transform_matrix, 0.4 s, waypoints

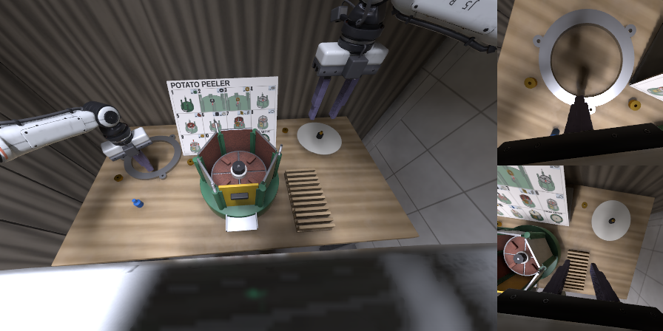R 514 -234 293, 0 0 -100, 2 -100 0, 50. L 526 374 46, 0 0 -100, 56 -83 0, 0. Base. Head -3 56. Camera 141 -4 600, 56 -3 -83, -5 -100 0
right matrix: 1.000 0.021 -0.001 0.514 0.021 -1.000 0.002 -0.234 0.000 -0.002 -1.000 0.293; gripper: 0.050
left matrix: 0.829 0.559 -0.003 0.526 0.559 -0.829 -0.003 0.374 -0.004 0.000 -1.000 0.046; gripper: 0.000
base: 0.000 0.000 0.000
head: -0.052 0.977

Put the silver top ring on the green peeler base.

right matrix: 1.000 0.021 -0.001 0.514 0.021 -1.000 0.002 -0.234 -0.001 -0.002 -1.000 0.293
left matrix: 0.922 0.387 0.002 0.541 0.387 -0.922 -0.005 0.374 0.000 0.005 -1.000 0.046
head: -0.050 0.976
